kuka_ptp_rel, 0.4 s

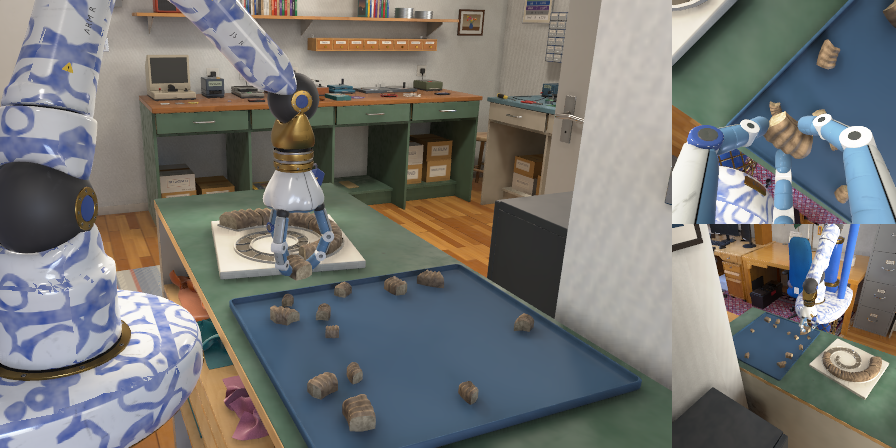R joints -60 19 -46 125 21 43 75, 408 140 83, 0 -1 -100, 26 -97 1, 34, tips 0 -25 146, 22 12 147, -22 12 146. Torso joints 530. Base. Camera 107 -688 441, 39 86 -32, 91 -40 2

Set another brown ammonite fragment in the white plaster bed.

PTP_REL {A1 -0.24, A2 4.14, A3 5.42, A4 -6.90, A5 1.21, A6 2.68, A7 -10.26}
GRIP(19.5)
